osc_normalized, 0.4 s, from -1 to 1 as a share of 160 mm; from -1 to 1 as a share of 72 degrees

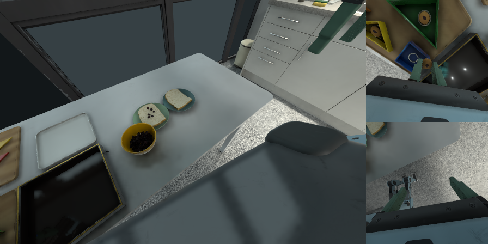R 323 -447 332, 0 0 -100, 0 -100 0, 110. L 343 403 76, 1 -1 -100, 65 -76 1, 24. Base. Camera 211 -33 439, 52 -26 -81, -45 -89 0

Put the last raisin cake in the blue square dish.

[0.000, 0.000, 0.000, 0.000, 0.000, 0.000, -1.00, -0.227, 0.113, -0.107, 0.003, 0.000, 0.000, 0.61, 0.000, 0.000, 0.000]
